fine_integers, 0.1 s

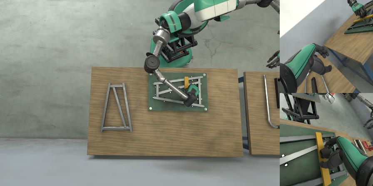R 529 -229 80, 1 -1 -100, -48 88 -1, 57, tips 15 10 124, 24 83 126, 6 83 125, -10 40 66, -21 39 60. L 584 357 169, 27 -32 -91, -58 70 -42, 36, tips 15 -21 124, 23 -72 126, 6 -73 126, -10 -41 66, -21 -40 59. Base. Camera 527 -625 1200, -11 5 -99, 40 92 0
52851,-22908,7980,-7695,30380,-128,5738,1458,1041,12420,2420,8253,12560,606,8306,12544,-983,4020,6615,-2134,3919,5972,58403,35695,16912,-9910,27608,-6076,3639,1458,-2092,12431,2341,-7211,12558,586,-7252,12555,-960,-4074,6622,-2140,-3952,5902,0,0,0

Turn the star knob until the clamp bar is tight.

52854,-22682,8039,-13398,28453,-126,5755,1450,986,12418,2419,8236,12559,607,8240,12540,-986,4026,6554,-2077,3905,5929,58394,35699,16912,-9906,27610,-6091,3633,1474,-2075,12425,2344,-7205,12559,583,-7258,12552,-961,-4077,6636,-2121,-3949,5836,7,-2,2
